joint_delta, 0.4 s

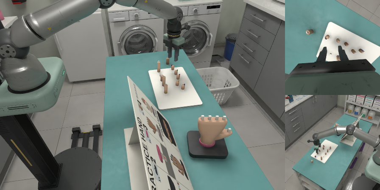R joints -10 65 16 56 -16 60 -5, 702 210 108, 2 2 -100, 50 -87 -1, 38. Torso joints 592. Base. Camera 450 -703 623, 6 77 -64, 99 -12 -5

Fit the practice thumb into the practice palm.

R412589503350487556483500 B500500500
